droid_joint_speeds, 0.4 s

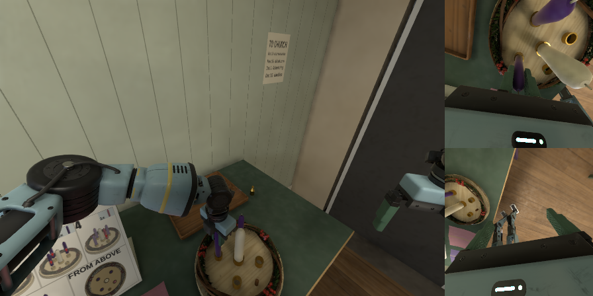R joints 118 80 -90 122 -77 104 -119, 327 -391 352, 0 0 -100, -30 -96 0, 110. L joints 101 10 -113 85 94 -68 30, 453 14 132, 0 -1 -100, -69 -72 0, 21. Torso joints 511. Base. Head 0 29. Camera 112 0 663, 88 0 -48, 0 -100 0

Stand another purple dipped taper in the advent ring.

[0.00, 0.00, 0.00, 0.00, 0.00, 0.00, 0.00, 0.00, 0.01, 0.00, -0.01, 0.00, 0.00, -0.01, 0.01, 0.60, 0.000, 0.000, 0.000, 0.000, 0.00, 0.00]
